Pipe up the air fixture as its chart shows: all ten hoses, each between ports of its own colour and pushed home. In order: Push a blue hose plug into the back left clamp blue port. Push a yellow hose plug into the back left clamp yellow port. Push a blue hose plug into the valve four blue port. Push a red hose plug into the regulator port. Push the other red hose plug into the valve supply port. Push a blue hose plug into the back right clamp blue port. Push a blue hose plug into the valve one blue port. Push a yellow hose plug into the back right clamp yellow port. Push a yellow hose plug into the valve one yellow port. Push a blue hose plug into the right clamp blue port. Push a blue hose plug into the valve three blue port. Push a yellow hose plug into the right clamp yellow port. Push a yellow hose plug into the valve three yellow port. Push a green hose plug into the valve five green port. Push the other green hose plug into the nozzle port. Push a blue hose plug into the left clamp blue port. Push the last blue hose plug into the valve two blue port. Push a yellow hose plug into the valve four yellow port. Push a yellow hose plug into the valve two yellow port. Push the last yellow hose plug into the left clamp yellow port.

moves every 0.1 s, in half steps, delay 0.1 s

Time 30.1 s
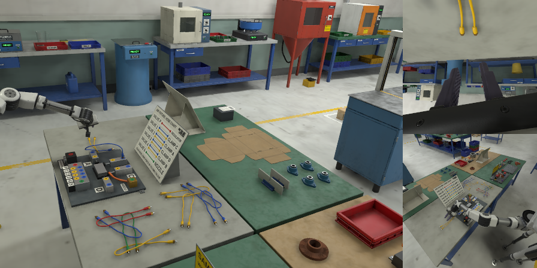C525 R343722724477563574409514461031e278657648

R484580546497500523500
R484588546
R485578537501500502500
R488556524
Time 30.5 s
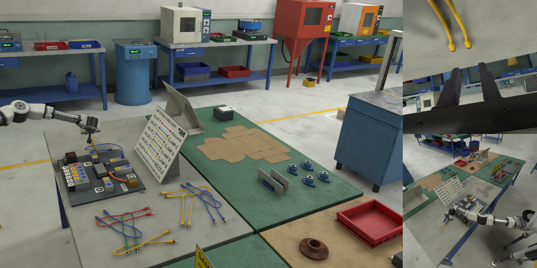C525 R339740734468562572408500460028e285673646

R496528510
hold
R500500500
hold
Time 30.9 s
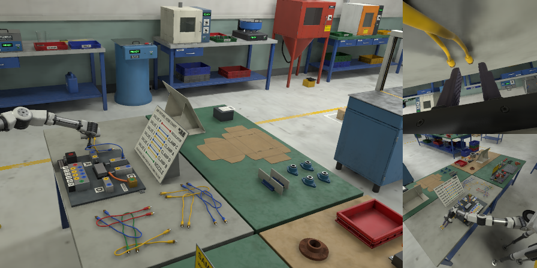C525 R338743735469561572408500460028e285676646

hold
R500502504500500500494
R498506510
R495510515500498500500
